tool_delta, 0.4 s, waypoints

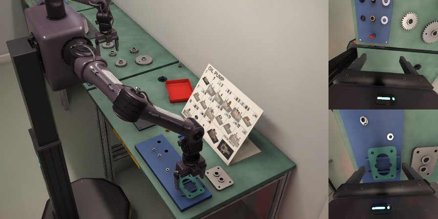R 102 1220 1020, 0 100 0, 87 0 49, 109. L -317 1085 1837, 0 100 0, 87 0 49, 98. Base. Camera 1256, 0 63 77, 100 0 0

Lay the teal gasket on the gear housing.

R500500519500500500500 L500500500 B500500500
